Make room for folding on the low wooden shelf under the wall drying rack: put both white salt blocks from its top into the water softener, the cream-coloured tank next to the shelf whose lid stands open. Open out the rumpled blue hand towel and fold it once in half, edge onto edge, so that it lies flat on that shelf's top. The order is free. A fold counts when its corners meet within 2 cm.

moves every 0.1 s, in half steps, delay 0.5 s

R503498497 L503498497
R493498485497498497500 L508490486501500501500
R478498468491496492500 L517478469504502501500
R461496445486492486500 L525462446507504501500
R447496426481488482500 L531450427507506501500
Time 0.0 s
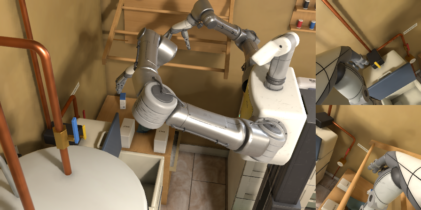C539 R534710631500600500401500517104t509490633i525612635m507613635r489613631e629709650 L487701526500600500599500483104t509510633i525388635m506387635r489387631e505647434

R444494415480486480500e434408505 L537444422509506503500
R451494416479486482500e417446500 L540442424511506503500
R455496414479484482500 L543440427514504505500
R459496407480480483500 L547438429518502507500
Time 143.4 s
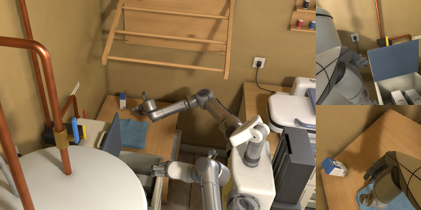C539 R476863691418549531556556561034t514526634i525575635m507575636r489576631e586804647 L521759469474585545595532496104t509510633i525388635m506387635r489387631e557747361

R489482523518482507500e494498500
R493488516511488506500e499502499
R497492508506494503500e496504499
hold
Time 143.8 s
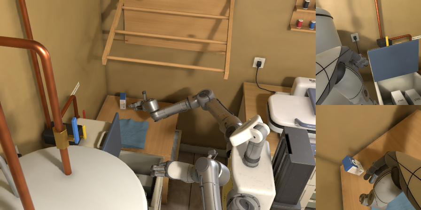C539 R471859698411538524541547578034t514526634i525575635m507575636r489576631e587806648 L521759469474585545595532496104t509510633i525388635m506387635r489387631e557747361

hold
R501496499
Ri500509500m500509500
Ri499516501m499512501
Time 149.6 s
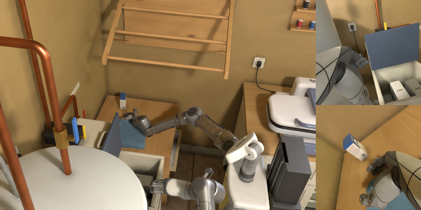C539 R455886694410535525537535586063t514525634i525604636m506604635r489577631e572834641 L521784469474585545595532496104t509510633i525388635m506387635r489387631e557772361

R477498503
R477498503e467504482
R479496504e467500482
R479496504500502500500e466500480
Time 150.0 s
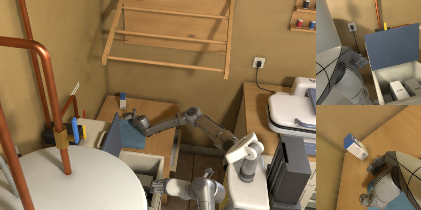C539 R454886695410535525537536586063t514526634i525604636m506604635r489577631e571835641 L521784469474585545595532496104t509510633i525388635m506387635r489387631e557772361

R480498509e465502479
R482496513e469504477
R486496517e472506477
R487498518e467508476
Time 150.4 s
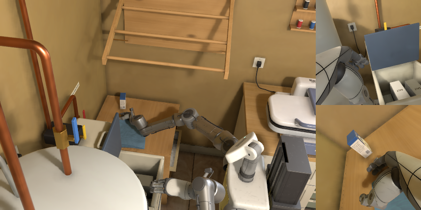C539 R449886696410535525537535586063t514526634i525604636m506604635r489577631e565835637 L521784469474585545595532496104t509510633i525388635m506387635r489387631e557772361

R490498518e470510476
R490496516e472510475
R494494508
hold
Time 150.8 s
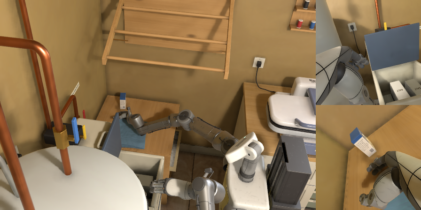C539 R445886699410535525538536586063t514526634i525604636m506604635r489577631e559836633 L521784469474585545595532496104t509510633i525388635m506387635r489387631e557772361

hold
hold
hold
R504478504
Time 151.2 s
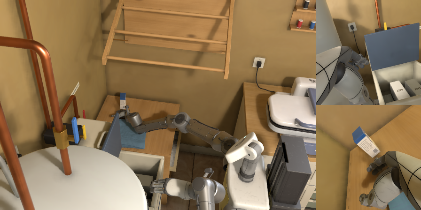C539 R442886702410535525538536586063t514526634i525604636m506604635r489577631e554837629 L521784469474585545595532496104t509510633i525388635m506387635r489387631e557772361

R507456510e506462511
R516442513497502500500e509438520 L503498497
R527442507492504500500e524430527
R548454494482510501500e547430538
R565468480475514503500e561434544
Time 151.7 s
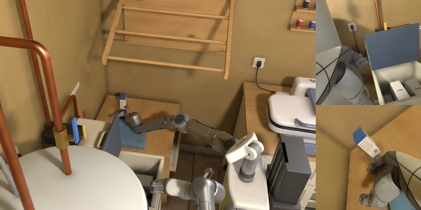C539 R442885703410535525538535585063t514526634i525604636m506604635r489577631e554836630 L521785469474585545595532496104t509510633i525388635m506387635r489387631e557772361

R572476473469516503500e565438537 Le499500501
R574480469466518503500
R575482467466518503500
R575482467466518503500
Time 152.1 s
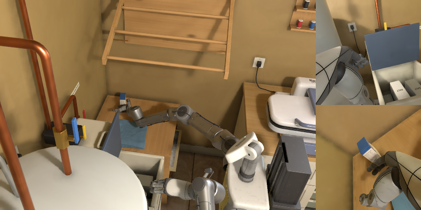C539 R449874704411536527541542581063t514526634i525604636m506604635r489577631e560821637 L521784469474585546595532496104t509510633i525388635m506387635r489387631e557772361

R574482469466518503500
R574482469466518503500
R574480469466518503500
R574480469467518501500
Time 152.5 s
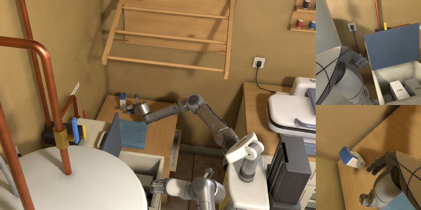C539 R465870698413540530549560563063t514526634i525604636m506604635r489577631e576808644 L521784469474585545595531496104t509510633i525388635m506387635r489387631e557772361

R572482470467518501500
R565484472469516503500
R552486479476512501500
R535488484484508501500
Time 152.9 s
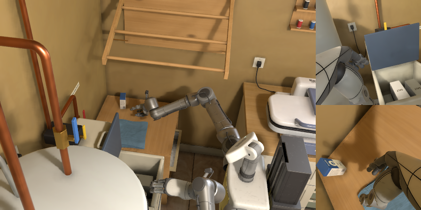C539 R481866692416545531555574539063t514526634i525604636m506605635r489577631e590800648 L521784469474585545595532496104t509510633i525388635m506387635r489387631e557772361

R518494490490504501500
hold
hold
R500496500
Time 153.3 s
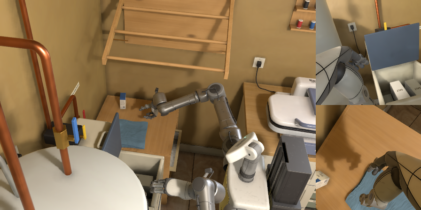C539 R495864686419550531556581515063t514526634i525604636m506604635r489577631e602794649 L521784469474585545595532496104t509510633i525388635m506387635r489387631e557772361

hold
hold
R518486487501504499500t497481500i500491500m500491500r500519500
R537474474500508497500t496478500i500494500m500494500r500521501
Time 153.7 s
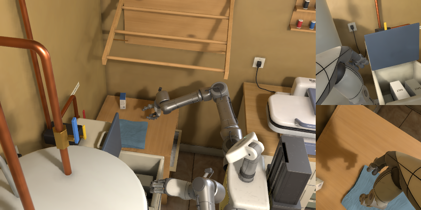C539 R497863685420551530556582511063t514526634i525604636m506604635r489577631e605793649 L521784469474585545595532496104t509510633i525388635m506387635r489387631e557772361

R551462466499510499500t496478499i500500499m500499500r500518501
R557460463499512499500t498485499i500508500m500507500r500515500
R559460460500512497500t498488499i500510500m500510500r500513499
R559462460499512496500t498489499i500510500m500511500r500514499
R559460460499512496500
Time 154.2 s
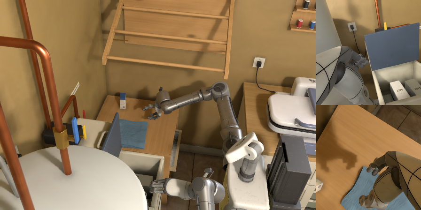C539 R501861683421552533557581509071t512512635i525598636m506598635r489591632e608792649 L521784469474585545595531496104t509510633i525388635m506387635r489387631e557772361

R558462462499510496500r500504500
R547468467499508496500
R535476476499508499500
R520486486
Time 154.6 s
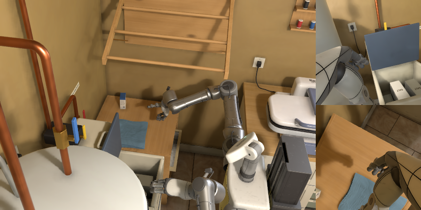C539 R513853675425553539559581504099t509494633i525610635m506609635r489609631e619788647 L521784469474585545595532496104t509510633i525388635m506387635r489387631e557772361

hold
hold
hold
hold
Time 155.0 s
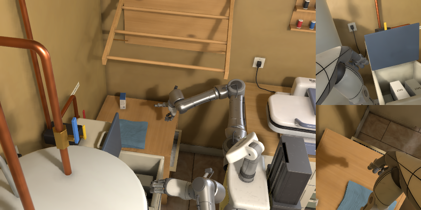C539 R524846668429555544561579499104t509490633i525612635m506612635r489613631e628785645 L521784469474585545595532496104t509510633i525388635m506387635r489387631e557772361

hold
hold
hold
hold
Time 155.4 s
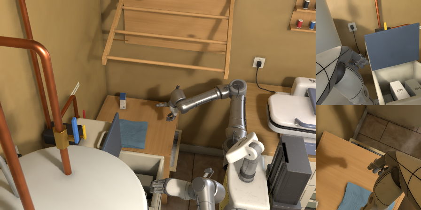C539 R525846668429555544561579499104t509490633i525612635m506612635r489613631e628785645 L521784469474585545595532496104t509510633i525388635m506387635r489387631e557772361

hold
hold
hold
hold
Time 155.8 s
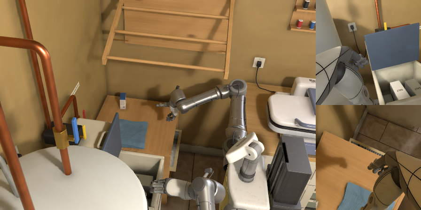C539 R525846668429555544561579499104t509490633i525612635m506612635r489613631e628785645 L521784469474585545595532496104t509510633i525388635m506387635r489387631e557772361

hold
hold
hold
hold
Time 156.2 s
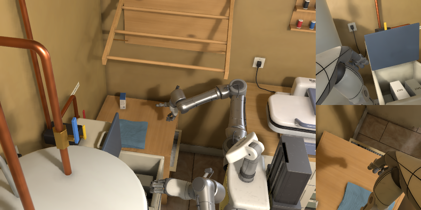C539 R525846668429555544561579499104t509490633i525612635m506612635r489613631e628785645 L521784469474585545595532496104t509510633i525388635m506387635r489387631e557772361

done
